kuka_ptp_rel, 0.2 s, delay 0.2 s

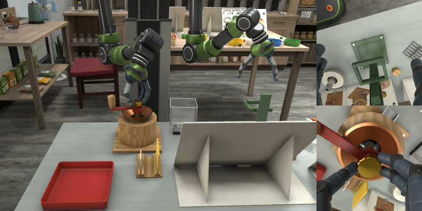R joints -33 6 110 -42 -106 -111, 459 -57 920, 0 0 -100, -62 78 0, 27, tips 0 -24 145, 12 20 146, -12 20 146. L joints 32 -3 133 -23 -96 -152, 365 448 990, 0 0 -100, 36 93 0, 126, tips 0 75 145, 12 -74 147, -12 -74 147. Torso joints 656. Base. Camera 1419 -36 1356, -90 6 -43, 6 100 1

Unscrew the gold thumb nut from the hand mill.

R: PTP_REL {A1 1.07, A2 -2.03, A3 2.33, A4 5.08, A5 6.51, A6 -9.46}
R: GRIP(12.2)
